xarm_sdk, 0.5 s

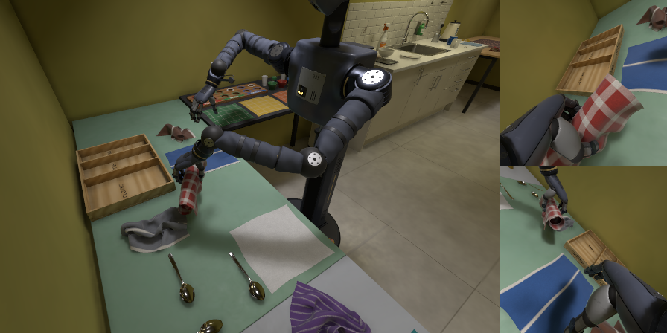R 410 -343 212, 1 0 -100, 98 22 1, 96, tips 15 -12 123, 21 106 124, 4 107 125, -13 107 122, -28 105 102. L 632 -48 143, 0 0 -100, -69 72 0, 44, tips 19 -13 124, 21 -74 126, 4 -72 125, -13 -72 122, -28 -68 109. Base. Camera 860 634 732, -47 -64 -61, -82 58 2
right.set_servo_cartesian([409.6, -342.6, 211.9, 179.5, 0.1, 102.5])
right.set_gripper_position(850)
right.move_thumb(15.0, -12.5, 122.9)
right.move_index(21.1, 105.5, 124.3)
right.move_middle(4.2, 106.5, 125.0)
right.move_ring(-12.5, 106.7, 121.6)
right.move_little(-28.2, 104.5, 102.1)
left.set_servo_cartesian([631.5, -48.4, 142.5, 179.7, 0.0, -136.2])
left.set_gripper_position(394)
left.move_thumb(19.3, -13.2, 124.3)
left.move_index(20.7, -73.6, 125.5)
left.move_middle(3.6, -71.6, 125.1)
left.move_ring(-12.5, -72.0, 121.8)
left.move_little(-27.6, -68.5, 109.0)
base.move(0.0, 0.0, 0.0)

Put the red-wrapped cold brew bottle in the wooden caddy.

right.set_servo_cartesian([408.7, -342.6, 211.7, 179.5, 0.0, 102.5])
right.move_thumb(15.9, -12.2, 122.9)
right.move_index(21.1, 106.1, 123.8)
right.move_middle(4.1, 106.3, 125.0)
right.move_ring(-12.5, 107.3, 121.3)
right.move_little(-28.0, 104.9, 101.6)
left.set_servo_cartesian([631.7, -57.4, 147.0, 180.0, -0.2, -149.9])
left.set_gripper_position(265)
left.move_thumb(18.3, -52.5, 113.4)
left.move_index(20.4, -52.8, 120.4)
left.move_middle(4.6, -61.4, 122.0)
left.move_ring(-12.0, -67.1, 120.8)
left.move_little(-27.7, -67.2, 109.6)
